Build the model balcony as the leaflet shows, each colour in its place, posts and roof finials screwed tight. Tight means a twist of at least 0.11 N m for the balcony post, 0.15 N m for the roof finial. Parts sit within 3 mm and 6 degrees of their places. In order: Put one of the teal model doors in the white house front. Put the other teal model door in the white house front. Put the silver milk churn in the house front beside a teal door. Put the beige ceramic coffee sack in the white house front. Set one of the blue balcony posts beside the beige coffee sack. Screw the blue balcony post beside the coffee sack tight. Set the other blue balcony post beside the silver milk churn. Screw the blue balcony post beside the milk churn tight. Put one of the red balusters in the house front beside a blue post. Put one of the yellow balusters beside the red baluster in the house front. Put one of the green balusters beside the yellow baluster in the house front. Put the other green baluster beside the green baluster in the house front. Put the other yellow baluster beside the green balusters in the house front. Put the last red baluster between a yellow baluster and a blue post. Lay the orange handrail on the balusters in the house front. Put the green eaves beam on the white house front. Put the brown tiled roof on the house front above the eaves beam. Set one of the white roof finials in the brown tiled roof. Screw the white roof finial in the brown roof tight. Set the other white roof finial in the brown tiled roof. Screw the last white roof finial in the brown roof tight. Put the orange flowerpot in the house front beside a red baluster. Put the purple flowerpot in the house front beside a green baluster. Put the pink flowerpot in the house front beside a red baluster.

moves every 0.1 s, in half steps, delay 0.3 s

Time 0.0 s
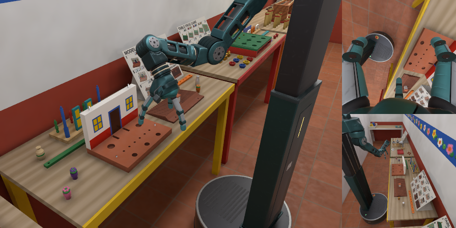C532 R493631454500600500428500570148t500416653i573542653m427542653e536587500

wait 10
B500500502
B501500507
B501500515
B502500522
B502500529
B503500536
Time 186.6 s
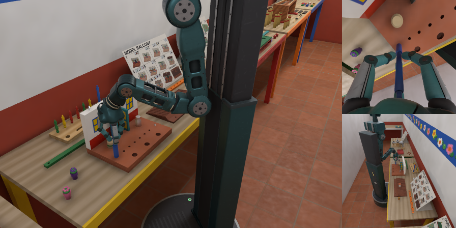C532 R444664469500600501599500486017t500483653i514508653m485509653e523627474

R498500500t500503498i495497497m506497497
Rt500506496i490494494m510494494
Rt500509495i487493492m513493492
R500498500500510500500i488493493
R500498500500526500500t500508496m512493493
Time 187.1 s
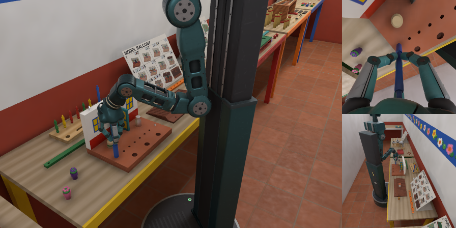C532 R444664469500600501599500486009t500487653i511506653m488507653e523628474

R500498500500540500500
R500498500500550500500
R500498500500554500500
R500498500500556500500
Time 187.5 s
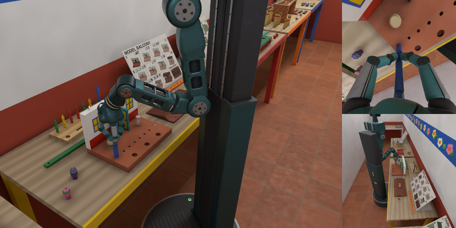C532 R444664469500600500597500477007t500488652i510506653m489506653e522628475

R500498500500556500500
R500498500500556500500
R500498500500556500500
R500498500502554500500
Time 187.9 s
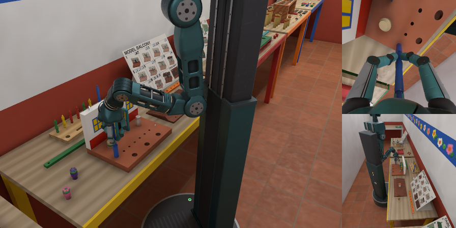C532 R444664469500600500581500441007t500488652i510506653m489506653e518628475

R500498500502546500500
R498498500500538498500
R498498500500524498500
hold
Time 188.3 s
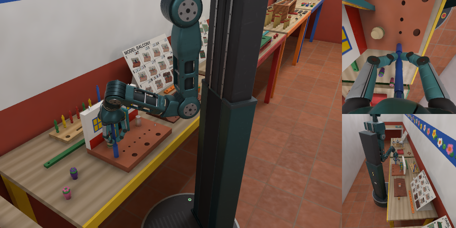C532 R444664469500600500550500413007t500488652i510506653m489506653e511629474

hold
Rt500507497i490495495m510495495
Rt500503499i496498498m504498498
Rt500499500i501500500m499500500
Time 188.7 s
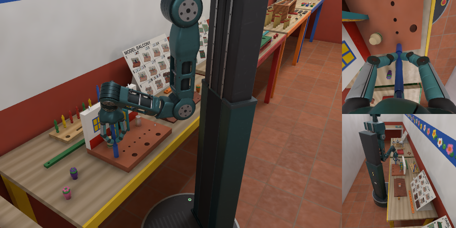C532 R444664469501600500532500405007t500488652i510506653m489506653e508629472

Rt500499500
Rt500498500i501501500m499501500
Rt500498499i501501499m498501499
Rt500496500i504502499m496502500
Rt500496500i504503499
Ri503502500
Rt500498500
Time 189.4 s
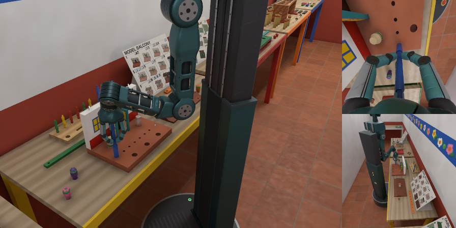C532 R443664469500600500533500405013t500486652i513507653m487507653e507629472

hold
R500500500500486500500
R500500500500468500500
R502500500500450500500
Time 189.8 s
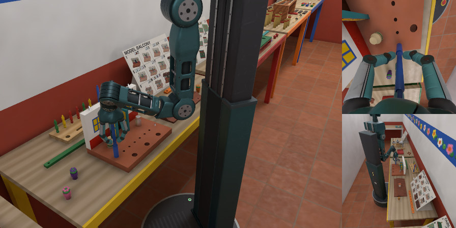C532 R443664469501600500533500405021t500482652i517510652m484509653e507629472

R502500500500438500500
R500500500498434500500
R500500502498432502500
R500500502500432502500
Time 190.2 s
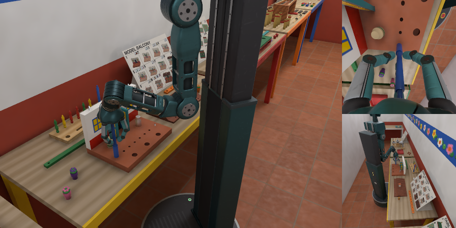C532 R444664469501600501558500418021t500481652i517510653m484509653e511629474

R500498500500432500500
R500498498500440500500
R500500500500452502500
R500502500500472502500
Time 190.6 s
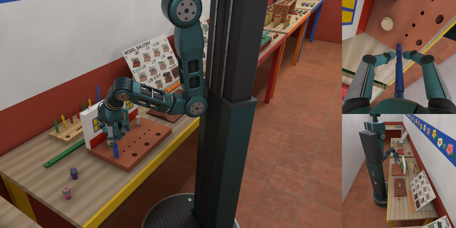C532 R444664469501600501591500458021t500481652i517510653m484509653e519628475

R500500500498490500500
hold
Rt500502500i498499500m502499500
Rt500505500i496497500m505497500
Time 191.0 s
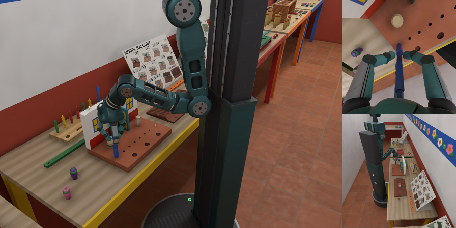C532 R444664468500600501599500486021t500481652i517510653m484509653e523628474

Rt500505500
Rt500505500i495497500m506497499
Rt500505500i495497500m506497499
Rt500505500i495497500m501499499
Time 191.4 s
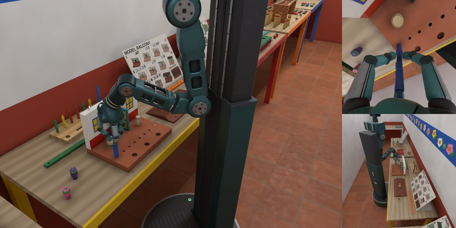C532 R444664468500600500599500486015t500484652i514508653m486508653e523628474

Rt500502499i496498498m504498498
Rt500505497i492496495m509495495
Rt500506496i492495494m510494494
R500500500500512500500
R500500502500526500500t500505497m509495495
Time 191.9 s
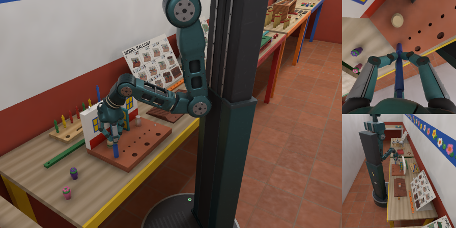C532 R444664469500600500599500486009t500488653i511507654m488507653e523628474

R500500500500538500500
R500498500502550500500
R500498500502556500500
R500500500500556500500
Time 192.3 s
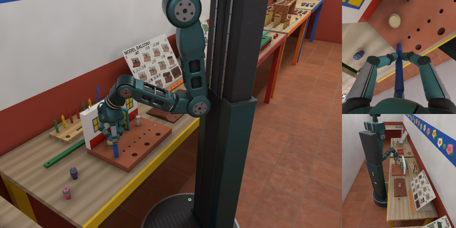C532 R444664469500600500597500477008t500488652i511506652m489506653e522628474

R500498500500554500500
R500498502500556500500
R500500502500556500500
R500498500500554498500
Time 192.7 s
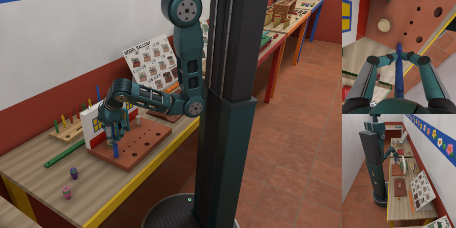C532 R444664468500600500581500441008t500488652i511506652m489506653e518628475

R500498500500548498500t500507497i491495495m510494495
R498500500500538500500t500505498i493497497m507496496
R500498500502522500500t500502499i497499499m503498499
Rt500499500i500500499m499500500
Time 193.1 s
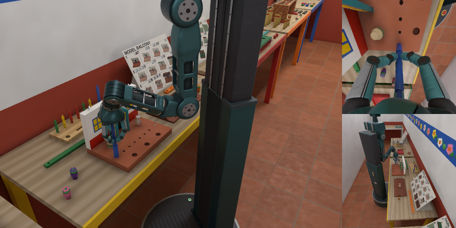C532 R444664469500600500546500411008t500488652i511506652m489506653e511629474

Rt500499500i501500500m499501500
Rt500498500i501501500m498501500
Rt500498500i502501500
Rt500496500i504502500m497502500
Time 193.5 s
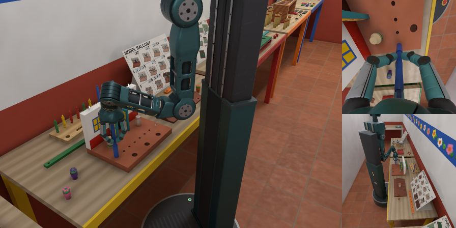C532 R444664469500600501533501406011t500487652i512507653m488507653e508629472

Rm497502500
Rt500497500i502501500
hold
hold
R500500500500486500500
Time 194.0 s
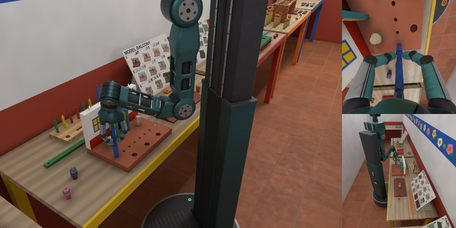C532 R444664469500600501533501406018t500483652i515509653m485508653e508629472

R500500500500468500500m500500499
R500502500498452500500
R500500500498440500500
R500500500500432500500
R500500500500430500500
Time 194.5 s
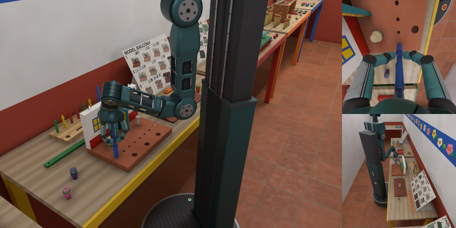C532 R443664469500600501540501408020t500482652i516509653m484509653e510629473

R500500502500432502500
R502500502500434502500
R502500500500440500500
R500498500500452500500
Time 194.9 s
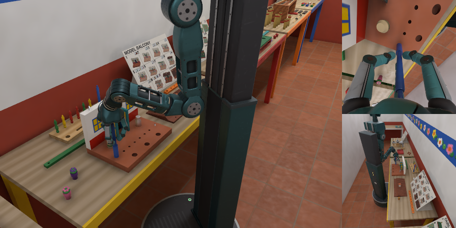C532 R443664469501600500581499441020t500482652i516509653m484509652e517628475

R500498500500472502500
R500500500
R500500500498498500500
Rt500502500i498499500m501500500
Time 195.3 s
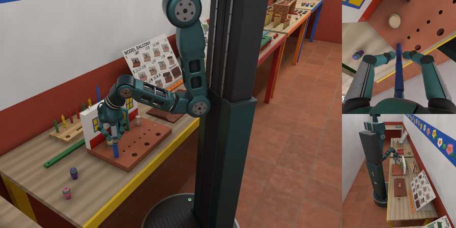C532 R444664469501600501598500478020t500482652i516509653m484509652e522628474

Rt500505500i495497500m504498500
hold
Rt500505500i495497500m504498500
Rt500505500i495497500m504498500
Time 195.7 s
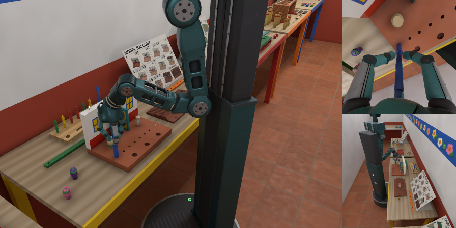C532 R444664469500600500599500486019t500482652i516509653m484509652e523627474

Rt500503500i499500499m502499500
Rt500503498i495497497m504498498
R500502500t500506496i491495494m508495495
Rt500507496i489494494m509495494
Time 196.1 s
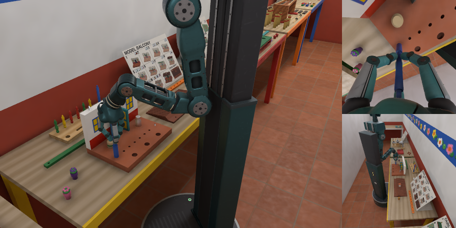C532 R444664469500600500599500486010t500488653i511506654m488507653e523627474

R500500500500512500500t500505497i492495495m507496496
R500500500500526500500
R500500500500540500500
R500500500500550500500i492496496
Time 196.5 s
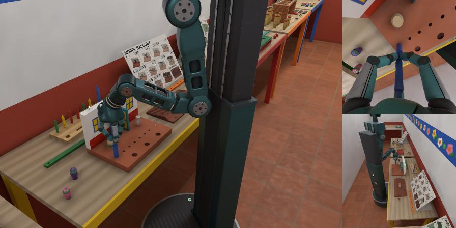C532 R444664469500600500599500485008t500488652i511506652m489507652e523627474

R500500500502554500500
R500500500502556498500
R500500500500556498500
R500500500500556500500
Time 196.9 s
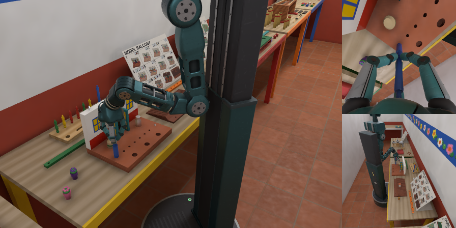C532 R444664469500600500589500455008t500488652i510506652m489507652e521628475

R500500500500556500500
R500500500500554500500
R500500500500548500500
R500500500500538498500
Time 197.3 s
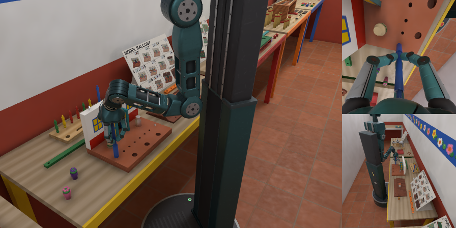C532 R444664469500600500567500425008t500488652i511506652m489507652e515629475

R500498500500522498500
hold
R500500500500502500500
hold
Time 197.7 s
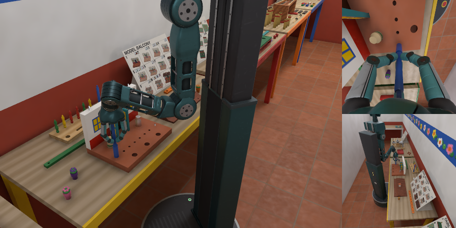C532 R444664469500600500536500407008t500488652i511506652m489507652e509629473

hold
Rt500504498i493496497m506497497
Rt500502499i497498499m502499499
Rt500499500i501500500m499500500
Rt500499500
Rt500498500i502501500m499501500
Rt500498500i502501500m498501500
Rt500496500i503502500m497502500
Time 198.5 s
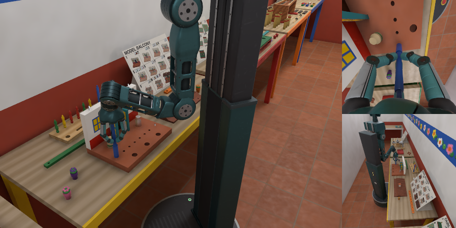C532 R444664469500600500532500405011t500487652i512507653m487507652e508629472

Ri503502500
hold
Rt500499500i502501500
R500500500500498500500t500499500
R500500500500486500500
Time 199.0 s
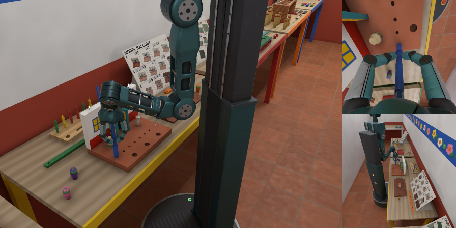C532 R444664469500600500532500405018t500483652i515509653m485509652e508629472

R500500500500468500500
R500500500500452500500
R500498500500438500500
R500498500500432500500
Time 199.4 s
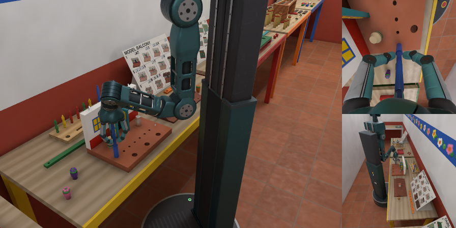C532 R444664469500600500540500408020t500482652i516509653m484509652e509629473

R500498500500432502500
R500500500500432502500
R500500500500432500500
R500500500500440500500
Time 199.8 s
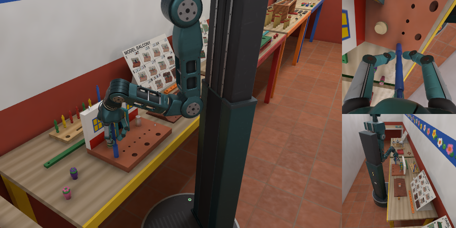C532 R444664469501600500577499436020t500482652i516509653m484509652e515629475

R498500502500452502500
R500500502498472502500
hold
R500500500500498500500
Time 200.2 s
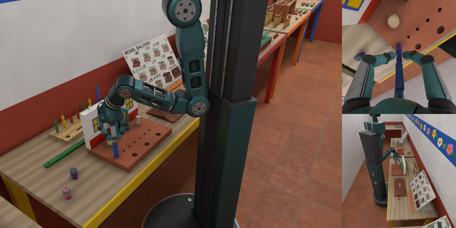C532 R444664468501600501596500474020t500482652i516509653m484509652e522628475

Rt500501500i498499500m501499500
Rt500504500i495497500m504498500
hold
Rt500504500i495497499m504498500
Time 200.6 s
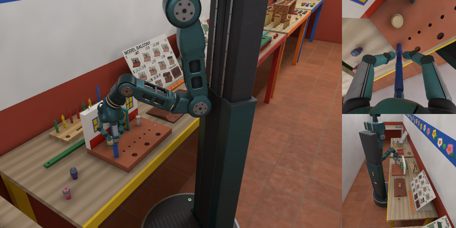C532 R444664469500600500599500486020t500482652i516509653m484509652e523627474

Rt500504500i495497499m504498500
Rt500504500i497499500m500500499
Rt500504501i500500499
Rt500502498i495497497m505497497
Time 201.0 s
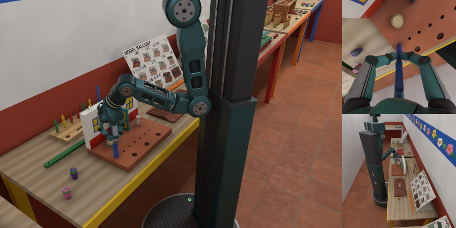C532 R444664469500600500599500486011t500486652i512507653m487507653e523627474

Rt500505497i491495495m510494496
hold
R500500500500502500500
R500500500500512500500t500505497
R500500500500524500500
R500500500500540500500
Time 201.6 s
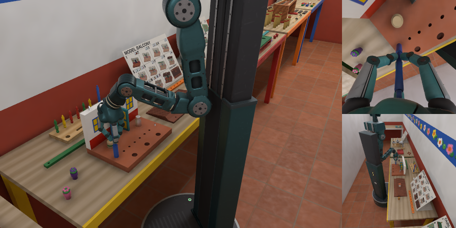C532 R444664469500600500599500486008t500488652i511506652m488507652e523628474

R500500500500550500500
R500500500500554500500
R500500500500556500500i491495495
R500500500500556498500
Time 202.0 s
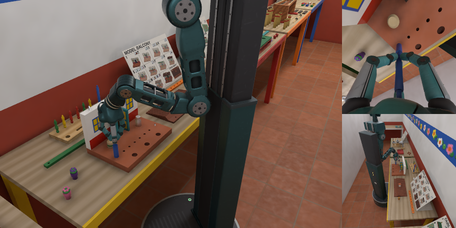C532 R444664469500600500596500473008t500488652i510506652m489507652e522628475

R500500500500556498500t500506497m509495495
R500500500502556500500
R500498500502554500500i490495495m510495495
R500498498500546500500i490494494m510495495
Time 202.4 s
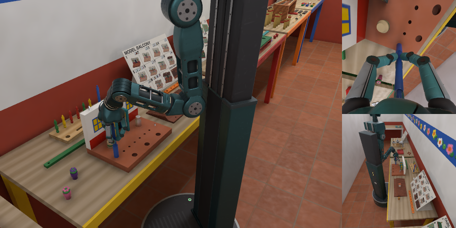C532 R444664469500600500574500433008t500488652i510506652m489507652e516629475

R498500500500538498500i491495495m509495495
R498500500500524498500t500502499i496498498m504498498
Rt500499500i501500500m499500500
Rm499501500
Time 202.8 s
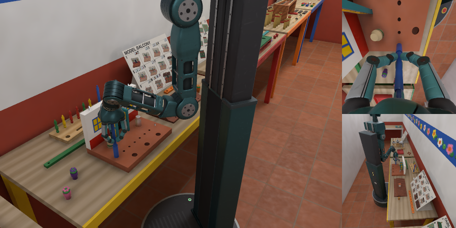C532 R444664469500600500542500409008t500488652i510506652m489506652e510629473

R500500500t500498500i501501500m498501500
Rt500498500i502501500m498501500
Rt500496500i503502500m497502500
Rt500497500
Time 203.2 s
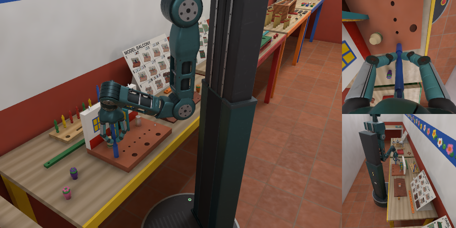C532 R444664469500600500532500405011t500487652i512507653m488507652e508629472

Ri503502500
Rt500499500
R500500500500498500500t500499500
R500500500500486500500
R500500500500468500500
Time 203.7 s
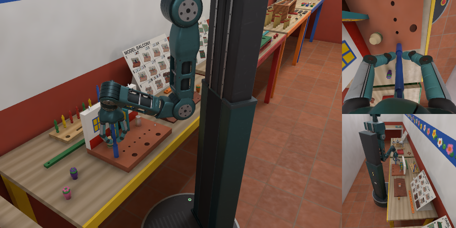C532 R444664469500600500532500405018t500483652i515508653m485509652e508629472

R500500500500452500500
R500500500500438500500
R502500500500432502500
R500500500500432502500
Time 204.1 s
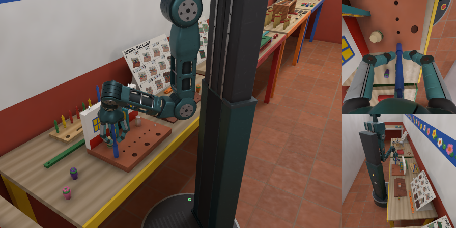C532 R444664469501600500543500410020t500482652i516509653m484509652e509629473

R500500500500432500500
R500500500498432500500
R500500502498440502500
R498500502500452502500
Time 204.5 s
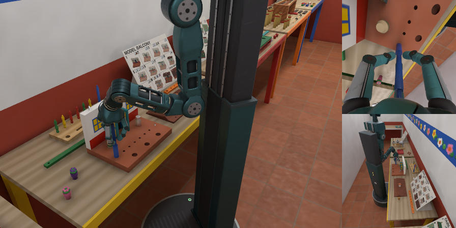C532 R444664468500600501581500441020t500482652i516509653m484509652e517628475

R500500500500472500500
hold
hold
Rt500501501i498499500m501499500
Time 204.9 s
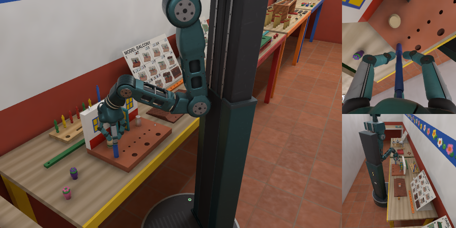C532 R444664469500600500598500482020t500482652i516509653m484509652e523628474

Rt500504501i495497500m504497500
hold
Rt500506500i495497500m505497500
Rt500506500i495497500m505497500
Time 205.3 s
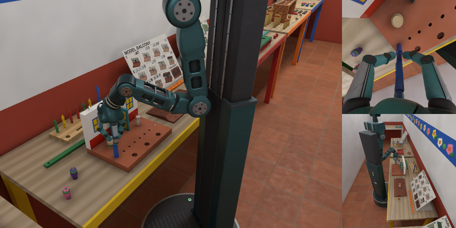C532 R444664469500600500599500486019t500482653i516509653m485509652e523628474

Rt500506500i499499500m501500500
Rt500503498i495497497m504498497
Rt500506495i491495494m509495494
Rt500509494i487493492m513493492
